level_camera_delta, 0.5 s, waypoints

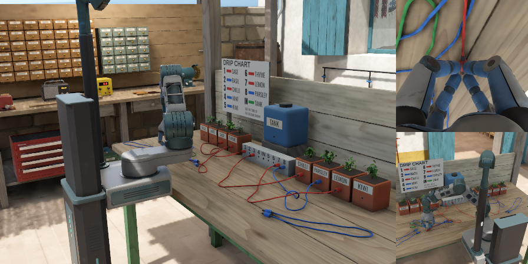R -162 581 1998, 0 100 -1, -98 0 -18, 12, tips 0 -16 157, 15 0 157, 0 15 157, -15 0 157. Base. Camera 1466, -1 24 97, 100 3 0

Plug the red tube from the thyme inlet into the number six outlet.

R498522500501500500501t500500501i501500501m500501501r499500501 B500500500
